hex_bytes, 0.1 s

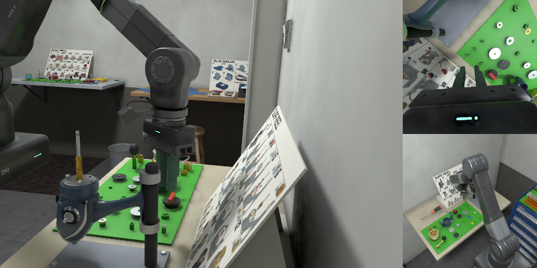R -57 264 632, -1 100 0, -67 -1 74, 21. Base. Camera 373, 1 25 97, 100 -5 0

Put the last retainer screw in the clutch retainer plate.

80C807897800800800CEF800800800
